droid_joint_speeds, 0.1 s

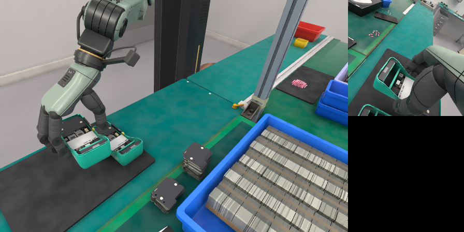R joints -39 9 87 -20 -63 49, 549 330 92, 0 17 -99, 100 -6 -1, 64, tips 19 14 149, 27 97 150, 5 97 150, -17 97 145. Torso joints 755. Camera 675 696 460, -59 -50 -64, -69 72 7

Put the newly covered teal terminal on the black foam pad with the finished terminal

[0.27, 0.32, -0.68, 0.27, 0.47, -0.40, 0.57, 0.000, 0.000, 0.000, 0.000, 0.000, 0.000, 0.000, 0.000, 0.000, 0.000, 0.000, 0.000, -0.001]
